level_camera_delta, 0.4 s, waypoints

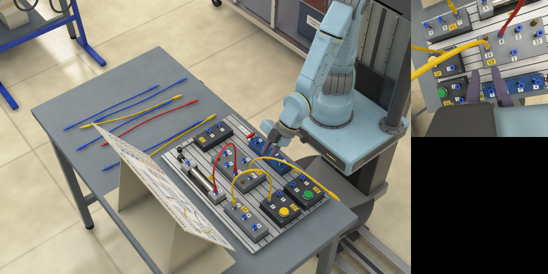R 132 1263 1056, -47 83 -31, -55 1 84, 20. Base. Camera 1398, -4 74 67, 100 5 0

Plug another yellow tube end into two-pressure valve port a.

R585457461512518473500 B500500500
